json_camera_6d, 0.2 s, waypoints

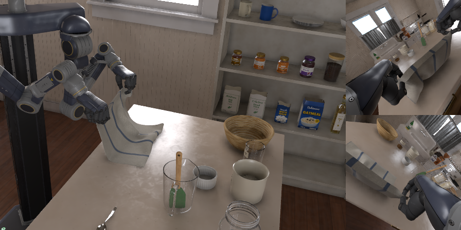R -282 39 1455, -2 91 41, 97 12 -22, 0, tips 17 37 106, 19 50 107, 6 45 62, -10 43 56, -22 42 51. L -204 -88 1697, 14 98 14, -73 1 69, 0, tips 14 -39 105, 20 -50 107, 7 -45 63, -10 -43 56, -22 -42 51. Camera 904, 7 -87 -48
{"right": {"position": [-0.282, 0.039, 1.455], "rotation": [0.255, -0.388, 0.886, 0.967, 0.123, -0.224], "gripper": 0.000, "thumb": [0.017, 0.037, 0.106], "index": [0.019, 0.050, 0.107], "middle": [0.006, 0.045, 0.062], "ring": [-0.010, 0.043, 0.056], "little": [-0.022, 0.042, 0.051]}, "left": {"position": [-0.204, -0.088, 1.697], "rotation": [-0.670, 0.197, -0.716, -0.728, 0.011, 0.685], "gripper": 0.000, "thumb": [0.014, -0.039, 0.105], "index": [0.020, -0.050, 0.107], "middle": [0.007, -0.045, 0.063], "ring": [-0.010, -0.043, 0.056], "little": [-0.022, -0.042, 0.051]}}

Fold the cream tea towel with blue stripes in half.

{"right": {"position": [-0.287, 0.042, 1.459], "rotation": [0.254, -0.389, 0.886, 0.967, 0.139, -0.216], "gripper": 0.000, "thumb": [0.021, 0.060, 0.090], "index": [0.024, 0.031, 0.091], "middle": [0.006, 0.045, 0.063], "ring": [-0.010, 0.043, 0.056], "little": [-0.021, 0.041, 0.051]}, "left": {"position": [-0.210, -0.084, 1.701], "rotation": [-0.665, 0.192, -0.721, -0.732, 0.021, 0.681], "gripper": 0.001, "thumb": [0.021, -0.061, 0.091], "index": [0.024, -0.029, 0.089], "middle": [0.007, -0.045, 0.063], "ring": [-0.010, -0.043, 0.056], "little": [-0.021, -0.041, 0.052]}}
